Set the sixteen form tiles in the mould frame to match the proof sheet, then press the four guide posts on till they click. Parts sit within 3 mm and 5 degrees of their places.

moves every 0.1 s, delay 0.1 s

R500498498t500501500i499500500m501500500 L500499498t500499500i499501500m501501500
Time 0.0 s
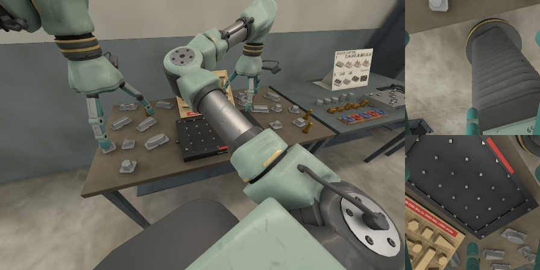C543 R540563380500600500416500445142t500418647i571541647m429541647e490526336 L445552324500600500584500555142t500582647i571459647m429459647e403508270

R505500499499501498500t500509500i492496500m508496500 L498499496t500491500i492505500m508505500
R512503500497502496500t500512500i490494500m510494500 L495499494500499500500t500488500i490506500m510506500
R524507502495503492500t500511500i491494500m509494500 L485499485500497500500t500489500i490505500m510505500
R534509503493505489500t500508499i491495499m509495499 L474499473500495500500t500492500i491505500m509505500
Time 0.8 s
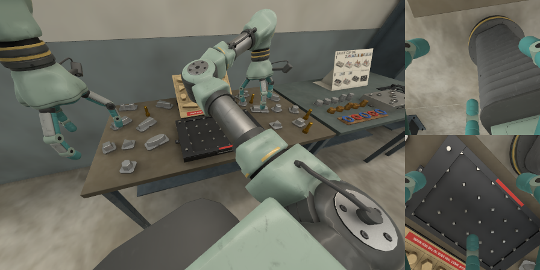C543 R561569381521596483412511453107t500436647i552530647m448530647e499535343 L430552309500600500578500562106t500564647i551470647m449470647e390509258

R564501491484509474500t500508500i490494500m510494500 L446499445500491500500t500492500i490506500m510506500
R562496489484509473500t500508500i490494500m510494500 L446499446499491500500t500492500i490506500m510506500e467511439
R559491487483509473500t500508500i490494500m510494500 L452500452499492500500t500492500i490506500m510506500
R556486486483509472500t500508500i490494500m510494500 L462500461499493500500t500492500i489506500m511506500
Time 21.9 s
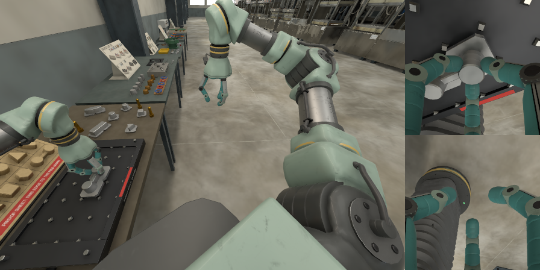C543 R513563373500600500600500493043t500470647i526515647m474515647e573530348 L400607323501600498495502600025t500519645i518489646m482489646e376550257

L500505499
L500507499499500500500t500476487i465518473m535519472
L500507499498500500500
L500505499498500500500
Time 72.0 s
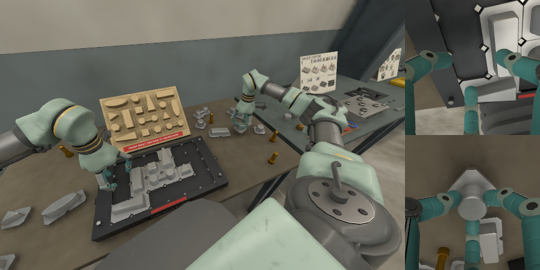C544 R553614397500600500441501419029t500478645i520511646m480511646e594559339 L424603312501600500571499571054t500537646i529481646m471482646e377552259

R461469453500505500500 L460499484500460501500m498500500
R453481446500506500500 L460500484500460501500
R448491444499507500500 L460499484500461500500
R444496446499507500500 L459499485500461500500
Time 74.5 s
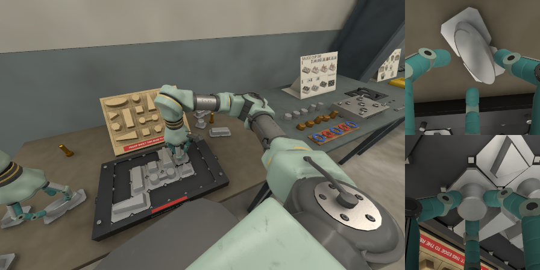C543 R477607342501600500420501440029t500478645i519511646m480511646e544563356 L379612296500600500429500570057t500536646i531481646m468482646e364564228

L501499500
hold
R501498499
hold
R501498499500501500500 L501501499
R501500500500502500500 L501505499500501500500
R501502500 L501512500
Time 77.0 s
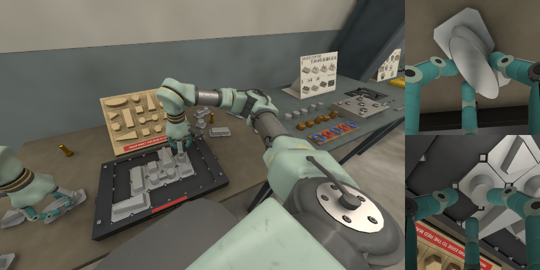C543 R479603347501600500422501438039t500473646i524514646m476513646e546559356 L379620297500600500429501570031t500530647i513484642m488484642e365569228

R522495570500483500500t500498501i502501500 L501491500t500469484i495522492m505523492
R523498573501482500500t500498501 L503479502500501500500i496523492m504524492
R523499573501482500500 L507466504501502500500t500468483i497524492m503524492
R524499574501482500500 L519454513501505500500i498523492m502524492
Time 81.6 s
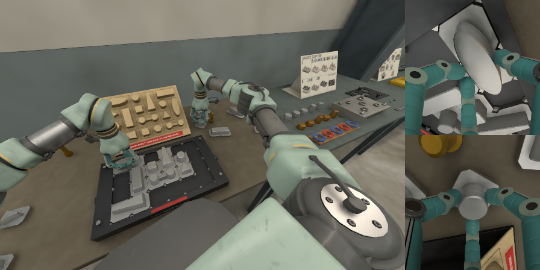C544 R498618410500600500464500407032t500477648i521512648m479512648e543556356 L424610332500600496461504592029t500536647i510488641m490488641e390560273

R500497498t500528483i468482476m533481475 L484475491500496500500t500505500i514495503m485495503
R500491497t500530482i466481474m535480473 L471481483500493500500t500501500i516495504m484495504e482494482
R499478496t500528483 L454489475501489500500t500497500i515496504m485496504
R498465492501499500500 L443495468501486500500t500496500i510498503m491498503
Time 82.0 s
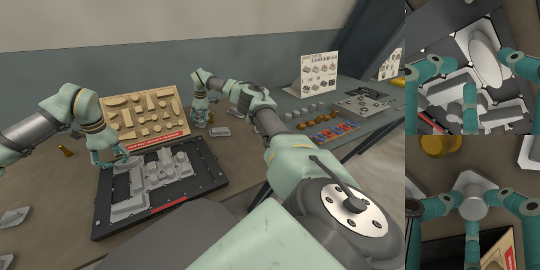C544 R497617410500600500464500407029t500479646i520512646m480511646e543556355 L417602329500600496456504590049t500540647i523483644m477483644e387555269

R493453481500495500500 L436499464501483500500m495499501
R488447467500491500500t500527484 L435499464501483501500m497500501
R479447451500487500500 L434499464500483501500
R472453439500484500500 L434499464500483501500i501500500
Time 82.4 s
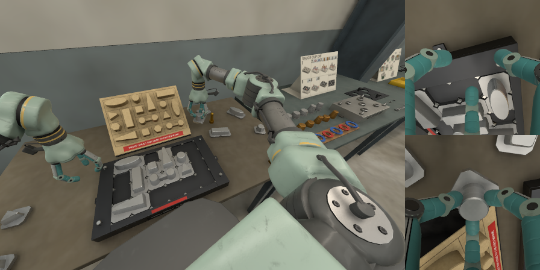C544 R495601403500600500470500404029t500479645i520512646m480512646e547548356 L394602317501600498439502579055t500536647i530482647m470482646e374556254

R465465433500482500500e496486499 L434499464500483501500m499500500
R460478432499481500500e486495500 L434499464501483501500
R456489434499480500500 L434499464501483501500
R453496437499480500500 L434499464501483500500
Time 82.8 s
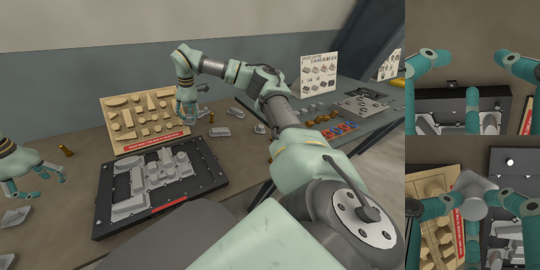C543 R482590380500600501492501400029t500479645i520512646m480512646e549542355 L370602305501600498423502564056t500536647i531482647m469482647e366555238

R450499440499480500500 L434499465500483500500e493501473
R447502443499480500500 L434499464500483501500
R444508446499480500500 L435500464500483501500
R444517450500481500500 L436503465500484501500
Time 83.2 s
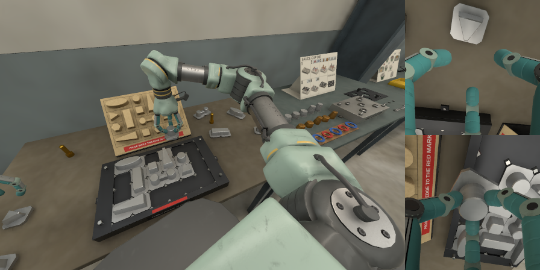C543 R463591359500600500517500402029t500479645i520512646m480512646e536542355 L346603293501600499411501546056t500536647i531482647m469482647e363556226

R450526458500484500500 L442508468501485501500
R458531468500487501500 L450515473501487501500
R474532481499491501500 L466520480501490501500
R487527490 L481521489
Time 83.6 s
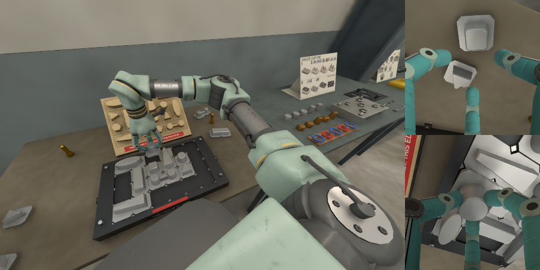C543 R446601345501600500536500407029t500479645i520512646m480512646e517547353 L325607282501600500404501529056t500536647i531482647m469482647e362555222

R497518497 L494515495500498501500
R501510499 L500509498
hold
hold
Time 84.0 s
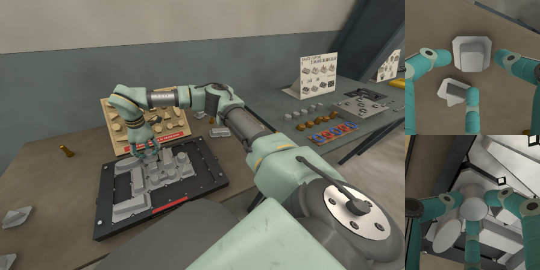C543 R443608344500600500539500408029t500479645i520512646m480512646e513553351 L322613280501600500404501526056t500536647i531482647m469482647e362558222

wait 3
R502498500t500526485i466480474m535480473
R503499501 L503498500
R503499501
R503499501
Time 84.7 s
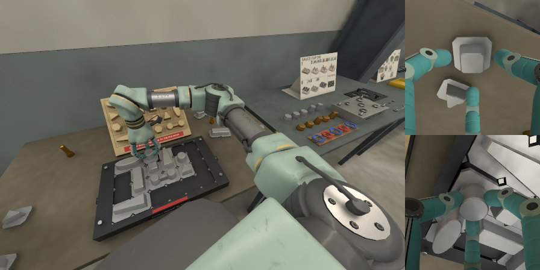C543 R443608344500600500539500408029t500479646i520512646m480512646e514553351 L322613280501600500404501526056t500536647i531482647m469482647e362559222

R502498500
hold
hold
R502498500500499500500 L502501499t500496500i497502500m503502500
R502499500 L502505500500499501500t500492498i490506497m510506497
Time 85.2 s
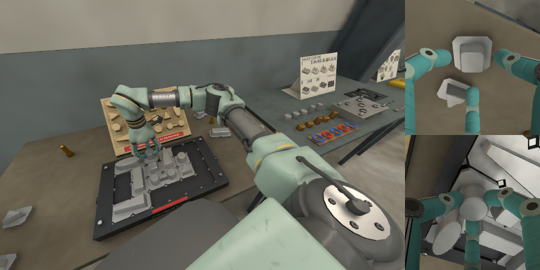C543 R444609344500600500539500408029t500479646i520512646m480512646e514553352 L322613280501600500404501526056t500536647i531482647m469482647e362559222

R502501500 L502512500t500497500i497502500m503502500
R501504500 L502516500t500492498i489506497m511506497
R501506500 L502516499t500501501i503498501m497498501
R501507500499499499500 L502511499m497498501
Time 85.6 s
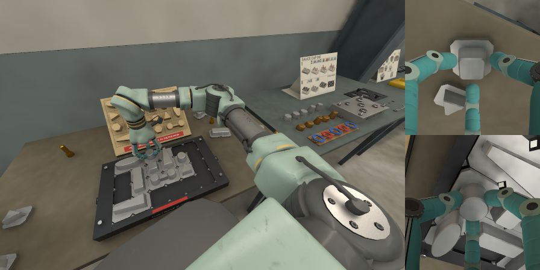C543 R444610345500600500539500408029t500479646i520512646m480512646e514553352 L322618280500600500403500526039t500529645i523487645m477487645e363561222

R501505500 Lt500504501i506497502
R501503500
R501501500
hold
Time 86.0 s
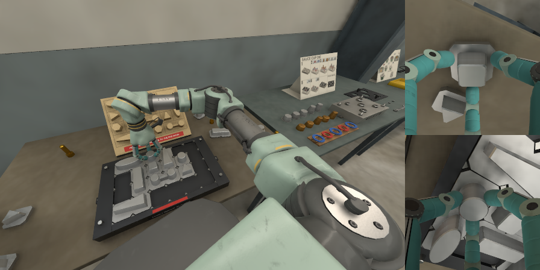C543 R444612345501600499540498408029t500479646i520512646m480512646e514555351 L322621280500600500403500526048t500532646i528484647m473484646e363563221

hold
Rt500514494i481489489m520489489 L502500500t500492500i492504500m507504500
R502498500t500501500i499500500m501500500 L503500500500501500500t500489500i489506500m510506500
R502495500t500499500i501501500m499501500 L503500500t500489500i489506500m510506500
R502490500t500498500i502501500m498501500 Lt500496498i493504497m506503497
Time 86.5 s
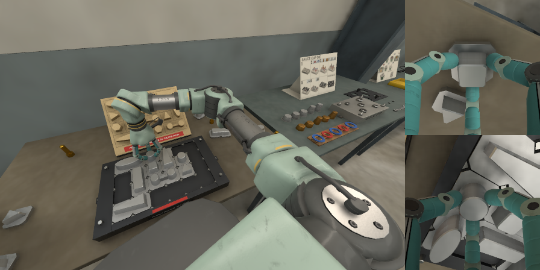C543 R444612345501600499540498408032t500478646i521513646m479512647e513555351 L322621280500600500403500526037t500526647i523487648m477487647e363563222

R504480500t500497499i502501499m498501499 Lt500485492i479513487m520511488
R508473501500499500500t500494500i504502500m496502500 L502499499t500474485i467520475m532518477
R521474507500496500500 L502496499t500471484i465521473m534520475
R536482513500493500500t500496501 L502491499i466520474
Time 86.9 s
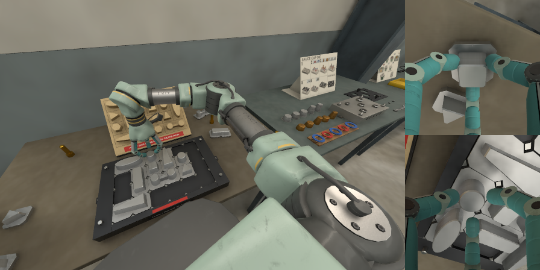C543 R445605345501600499541499409039t500473646i524514646m476514646e514551352 L322621280500600500404500527033t500525646i521487646m479488646e363563221

R553490520500490500500 L503480500i466521475m533519477
R565496525499487500500t500498500 L507469501
R572498527499485500500t500499500 L518457502500501500500
R573499528500485501500i501500500 L532451504500502500500
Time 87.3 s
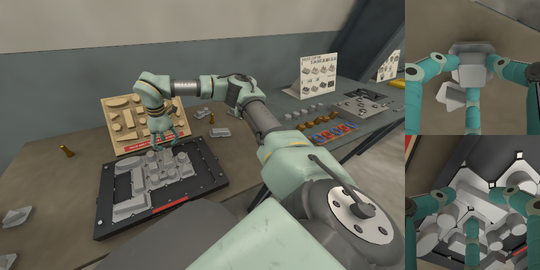C543 R464602353501600499553498415044t500470646i526515646m474515647e531547355 L323615280500600500404500527033t500525646i521487646m479488645e363560221

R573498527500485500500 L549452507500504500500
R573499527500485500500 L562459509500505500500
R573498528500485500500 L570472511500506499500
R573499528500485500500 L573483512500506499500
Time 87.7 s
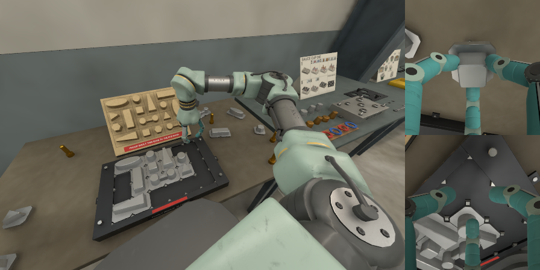C543 R490602363501600499568499427045t500470646i526515646m474515647e556545355 L340599283499600500405499531033t500525646i521487646m479488645e361553216

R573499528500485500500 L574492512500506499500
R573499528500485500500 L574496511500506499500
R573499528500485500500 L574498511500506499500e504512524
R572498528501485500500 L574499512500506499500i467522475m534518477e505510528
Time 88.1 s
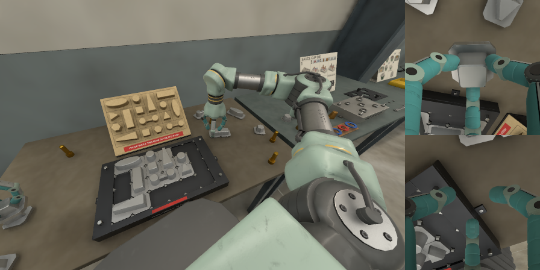C543 R516602373500600499580499440045t500470646i527515646m474515647e579544348 L366596287499600500408499538033t500525646i521487646m479488645e361553218

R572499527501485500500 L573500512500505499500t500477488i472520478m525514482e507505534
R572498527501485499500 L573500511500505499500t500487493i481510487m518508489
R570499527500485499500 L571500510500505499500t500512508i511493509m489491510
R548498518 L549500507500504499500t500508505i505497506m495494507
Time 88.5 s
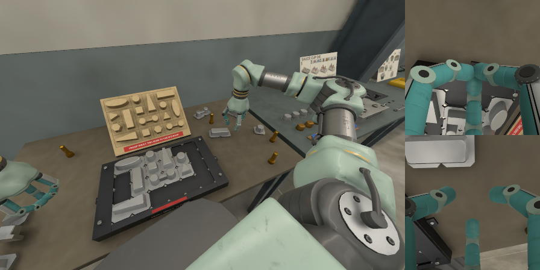C543 R542602383500600500590500456045t500470646i527515646m474515647e595545339 L392596292499600500410499544000t500509641i505498639m495499638e363556228

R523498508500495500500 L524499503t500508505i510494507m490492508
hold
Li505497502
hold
